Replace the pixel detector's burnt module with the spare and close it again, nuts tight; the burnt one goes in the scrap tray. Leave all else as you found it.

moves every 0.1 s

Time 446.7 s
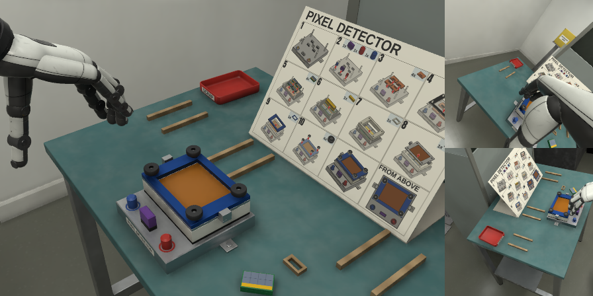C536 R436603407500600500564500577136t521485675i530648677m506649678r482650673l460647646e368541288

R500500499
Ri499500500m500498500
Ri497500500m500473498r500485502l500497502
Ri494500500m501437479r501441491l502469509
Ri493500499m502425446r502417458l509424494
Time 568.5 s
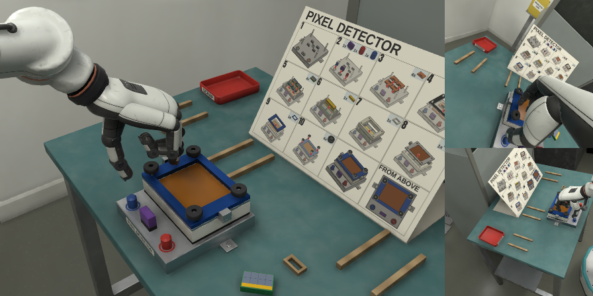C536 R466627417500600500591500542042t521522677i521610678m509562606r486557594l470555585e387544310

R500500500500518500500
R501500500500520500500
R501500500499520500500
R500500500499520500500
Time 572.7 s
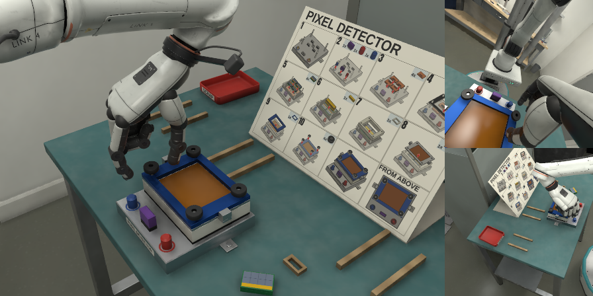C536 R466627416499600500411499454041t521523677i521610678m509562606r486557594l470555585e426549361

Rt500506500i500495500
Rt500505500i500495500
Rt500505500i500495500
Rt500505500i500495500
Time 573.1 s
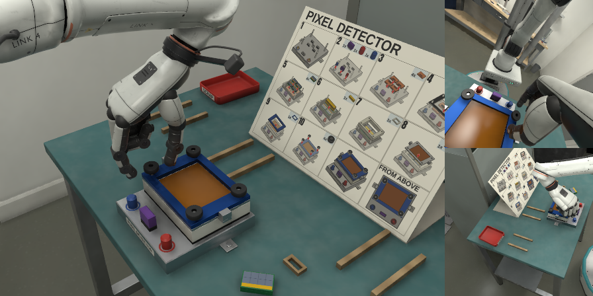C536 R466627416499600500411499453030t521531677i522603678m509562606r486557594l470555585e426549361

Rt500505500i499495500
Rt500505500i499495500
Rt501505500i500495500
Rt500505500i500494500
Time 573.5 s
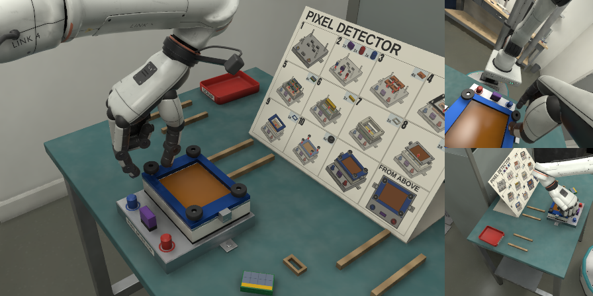C536 R466627416499600500411499453020t521538677i522597678m509561605r486557594l470555585e426549361

Rt500505500i500494500
Rt500505500i500494500
Rt500505500i500494500
Rt500505500i500493500
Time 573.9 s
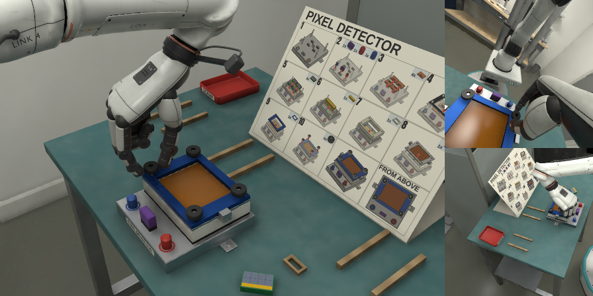C536 R466627416499600500411499453011t521543677i522590679m509562606r486557594l470555585e426549361

Rt500502500i501493500
Rt500502499i500497499
Rt500506498i500494498m500500499r500500499l500500499
R500500499t500510497i501491497m500500495r500500496l500500496
Rt501512497i502489497r500500496l501501496
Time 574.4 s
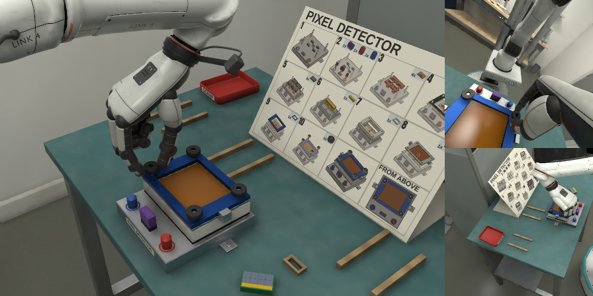C536 R466627416499600500411499453008t521545677i522587678m509562603r486557591l470555582e426549361

Rm500500495r500500496l501501496
Rm500500495r500500496l501501496
Rr500501496
Rm500500496r500501496l500501497
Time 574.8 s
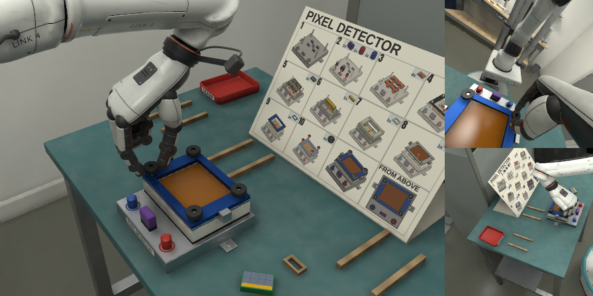C536 R466627416499600500411499454008t521545677i522587678m509562598r486558586l471557578e426549361

Rm500500496r500501496l500501497
hold
Rm500500496r500501496l500501497
hold
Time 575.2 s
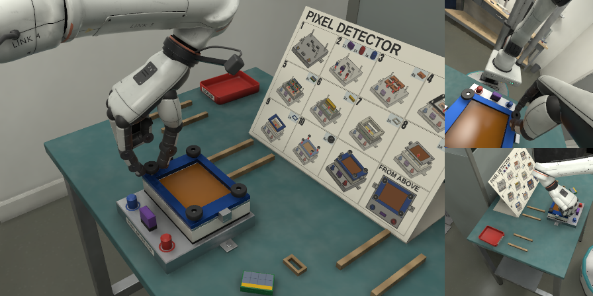C536 R466627416499600500411499454008t521545677i522587678m509562593r486559582l470558574e426549361

Rm500501496r499502498l499501498
hold
hold
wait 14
R500499499500498499500
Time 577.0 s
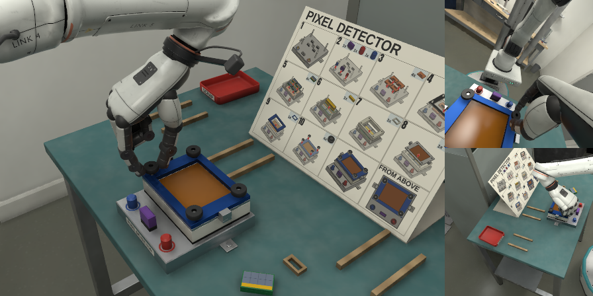C536 R466627416499600500411499454009t521545677i522587678m509563589r485560580l469559572e426549361

R500499499500489500500
R500499499501479500500
R500499499500476500500
R499499499500476499500
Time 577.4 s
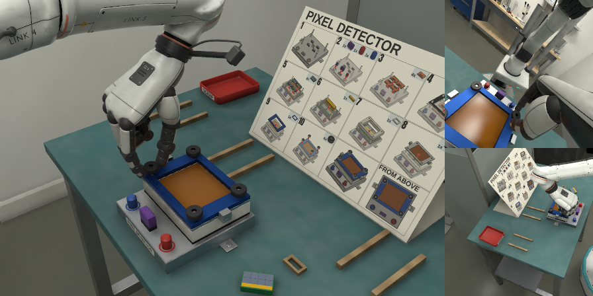C536 R467627416499600500426500432009t522545677i522587678m509563589r485560580l469559572e424549363

R500500499499474499500
R500499499499467500500
R500499499499462500500
R499500499500463499500
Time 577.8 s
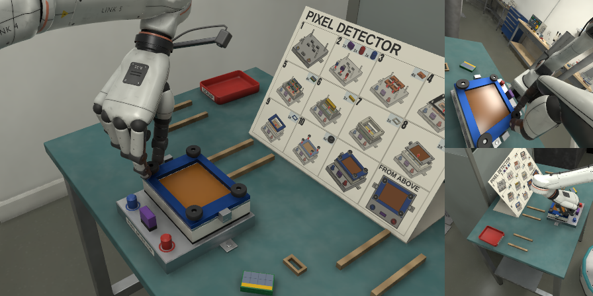C536 R467627416499600500467500406009t522545677i522587678m509563589r485560580l469559572e419548363

R499499499500467499500
R500499499499470500500
R500499499499472500500
R499499499500472499500
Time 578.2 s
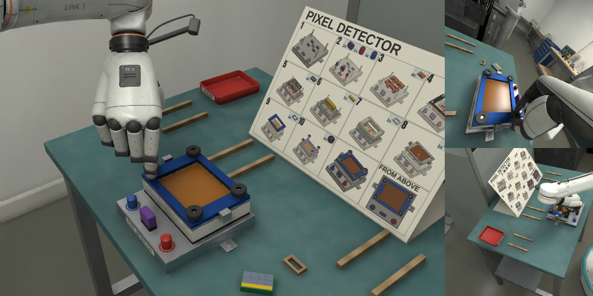C536 R467627417499600499515499401009t522545677i522587678m509563589r485560580l469559572e413545358

R499499499501474499500
R499499499501476499500
R500499499500477500500
R500499499500477500500
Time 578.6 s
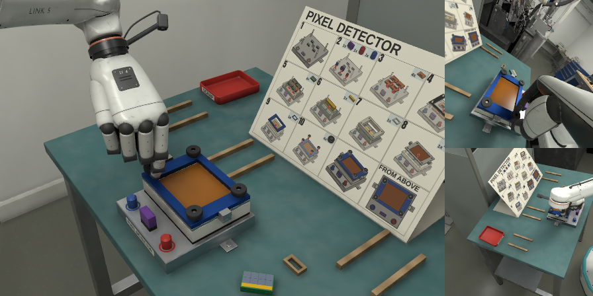C536 R467627417499600499551500414009t522545677i522587678m509563589r485560580l469559572e407542350

R500499499501477499500
R499498499501479499500
R499498499500479500500t499510497m500501500r500501499
R500499499500479500500
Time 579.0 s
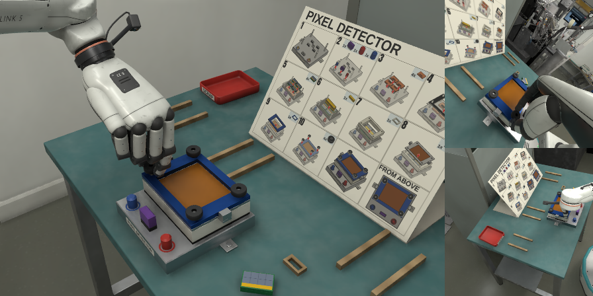C536 R467627417500600499577499436009t522545677i522587679m509564589r485561580l469559572e403540340

R500499499501479500500
R499498499501479500500
R499498499501480500500
R500499499501480500500
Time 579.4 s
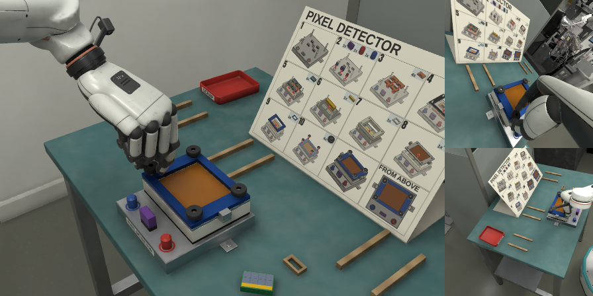C536 R467627417500600498593500464009t522545676i522587679m509564589r486561580l469559572e399540330

R500499499501480500500
R499498499502481500500
R500498498502481500500
R500499498501481500500
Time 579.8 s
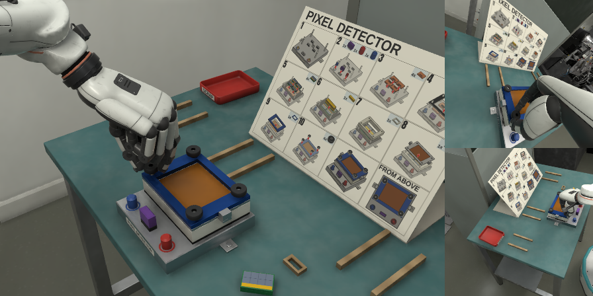C536 R466627417500600499600500491009t521545676i522588679m509564589r486561580l469559572e396541320

R499499499501481500500
R500499499501480500500
R500499499501480500500
R500498499501481500500
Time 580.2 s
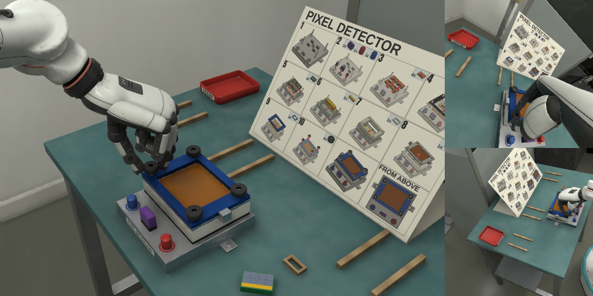C536 R466627417500600498597500525009t521545676i522587679m509564589r486561580l469559572e391542313

R500498499501481500500
R500499499501484501500
R500498499502492501500
hold
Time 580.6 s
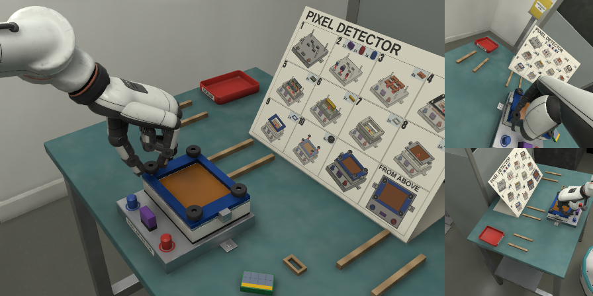C536 R466627417500600499588500547009t521545676i522587679m509564589r486561580l469559572e387544310

R500499499501500500500
hold
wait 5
R500498499
hold
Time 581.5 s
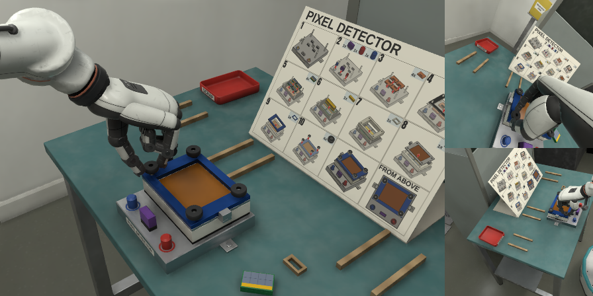C536 R466626417500600500588500547009t521545676i522588679m509564589r486561580l469559572e387544310

R500497499
hold
R500500499
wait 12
R500499500
hold
hold
hold
Rt501505499i501494499
Rt501500500i500499500
Rt500499500i500501500
Rt500499500i500501500
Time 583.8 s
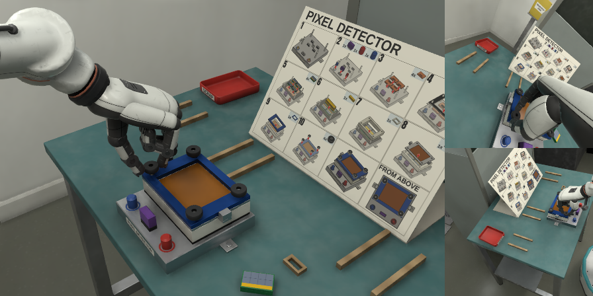C536 R466627417500600500588500547012t521544677i522589679m509564589r486561580l469559572e387544310

Rt500498500i500502500
Rt500497500i500503500
Rt500492500i499509499m500497504r500497504l501498504
Rt500487500i499512499m500499505r500496505
Rt500484500i499515499m500499510r500498509l501498508
